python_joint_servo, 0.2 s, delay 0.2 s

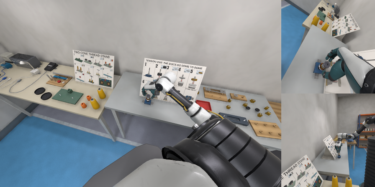R joints -1 43 112 52 -69 -12, 431 -349 91, 0 0 -100, 89 45 0, 42, tips 15 18 124, 24 75 125, 6 75 125, -10 40 66, -21 39 60. Torso joints 440. Base. Head -32 50. Camera 56 -47 688, 54 -34 -77, -53 -85 0
arm.servo_j([-0.025, 0.747, 1.962, 0.902, -1.196, -0.211])
arm.gripper.move(0.042)
arm.move_thumb(0.015, 0.018, 0.124)
arm.move_index(0.024, 0.075, 0.125)
arm.move_middle(0.006, 0.075, 0.125)
arm.move_ring(-0.010, 0.040, 0.066)
arm.move_little(-0.021, 0.039, 0.060)
torso.move(0.440)
base.move(0.000, 0.000, 0.000)
head.move(-0.560, 0.873)

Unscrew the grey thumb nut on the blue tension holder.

arm.servo_j([-0.031, 0.478, 2.033, 0.284, -1.338, 0.361])
arm.move_index(0.024, 0.076, 0.125)
arm.move_little(-0.021, 0.039, 0.059)
